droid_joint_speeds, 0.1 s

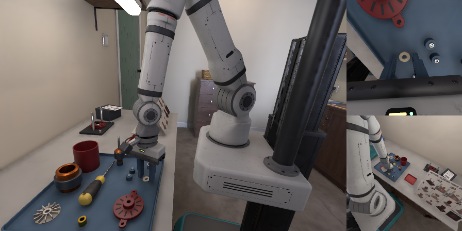R joints -37 29 142 -2 9 -39, 322 193 802, 0 0 -100, 98 -22 0, 32. Torso joints 484. Base. Camera 156 613 1164, 19 -93 -31, -97 -22 6

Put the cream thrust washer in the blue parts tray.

[-0.01, -0.36, 0.01, 0.03, 0.35, -0.02, 0.71, 0.000, 0.000, 0.000, 0.00]
